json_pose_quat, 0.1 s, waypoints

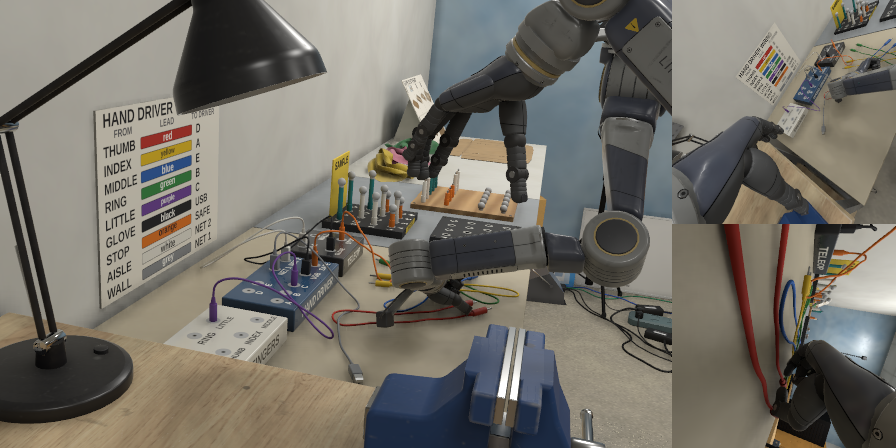R 312 -267 5, -82 -12 -56, 15 -99 0, 8, tips 17 30 107, 18 64 108, 6 43 74, -10 40 66, -22 39 59. L 480 169 338, 5 1 -100, -59 81 -2, 96, tips 15 12 123, 21 -106 124, 4 -106 125, -13 -107 122, -28 -104 102. Base. Camera 744 900 500, -15 -95 -28, -99 14 6
{"right": {"position": [0.312, -0.267, 0.005], "rotation": [0.036, 0.880, 0.065, -0.469], "gripper": 0.008, "thumb": [0.017, 0.030, 0.107], "index": [0.018, 0.064, 0.108], "middle": [0.006, 0.043, 0.074], "ring": [-0.010, 0.040, 0.066], "little": [-0.022, 0.039, 0.059]}, "left": {"position": [0.480, 0.169, 0.338], "rotation": [0.027, -0.310, 0.950, -0.001], "gripper": 0.096, "thumb": [0.015, 0.012, 0.123], "index": [0.021, -0.106, 0.124], "middle": [0.004, -0.106, 0.125], "ring": [-0.013, -0.107, 0.122], "little": [-0.028, -0.104, 0.102]}, "base": [0.000, 0.000, 0.000]}

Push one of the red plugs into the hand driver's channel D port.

{"right": {"position": [0.305, -0.272, 0.002], "rotation": [0.067, 0.873, 0.131, -0.465], "index": [0.017, 0.064, 0.108], "middle": [0.007, 0.043, 0.075], "ring": [-0.010, 0.040, 0.067], "little": [-0.021, 0.039, 0.060]}, "left": {"rotation": [0.026, -0.315, 0.949, 0.001]}}
